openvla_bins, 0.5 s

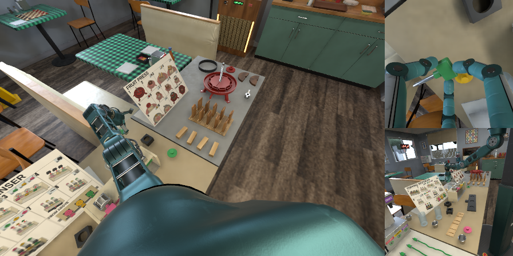R -392 18 823, 0 58 82, -1 82 -58, 32, tips 0 -29 152, 14 8 148, -24 14 152. Base. Head -25 55. Camera 791, 0 -57 -82

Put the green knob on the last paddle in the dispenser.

128 110 102 128 128 128 29 128 128 128 128 128 128 128 128 128 128 128 128 128 128
